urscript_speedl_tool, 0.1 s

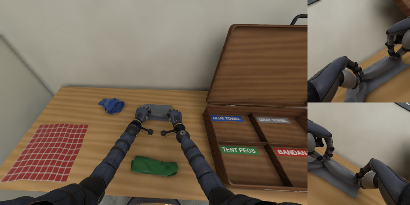R 103 717 489, -19 78 60, -2 -62 79, 0, tips 15 41 125, 23 47 125, 7 52 126, -10 43 56, -22 42 51. L -36 717 502, 29 78 55, -15 61 -78, 0, tips 16 -42 123, 24 -55 125, 7 -54 125, -10 -43 56, -22 -41 51. Base. Head 0 50. Camera 770, 0 77 64, 100 0 0

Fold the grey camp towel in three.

speedl(in_tool([0.017, 0.006, -0.042, 0.17, 0.00, 0.03]), a=5) # right
rq_move(255) # right
set_thumb([0.000, 0.000, 0.000]) # right
set_index([0.000, 0.000, 0.000]) # right
set_middle([0.000, 0.000, 0.000]) # right
set_ring([0.000, 0.000, 0.000]) # right
set_little([0.000, 0.000, 0.000]) # right
speedl(in_tool([0.008, -0.028, -0.040, -0.17, 0.03, -0.05]), a=5) # left
rq_move(255) # left
set_thumb([0.000, 0.000, 0.000]) # left
set_index([0.000, 0.000, 0.000]) # left
set_middle([0.000, 0.000, 0.000]) # left
set_ring([0.000, 0.000, 0.000]) # left
set_little([0.000, 0.000, 0.000]) # left
set_base([0.000, 0.000, 0.00])
set_head([0.00, 0.00])
